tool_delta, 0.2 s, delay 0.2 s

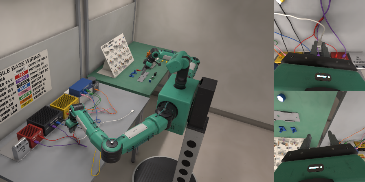R 145 1004 1932, -41 91 2, -5 0 -100, 60. L -320 1080 1181, -23 96 18, -60 0 -80, 15. Base. Camera 1178, 5 53 85, 100 -9 0

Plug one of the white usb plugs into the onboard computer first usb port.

R500500500500500500500 L424543546492499476485 B500500500
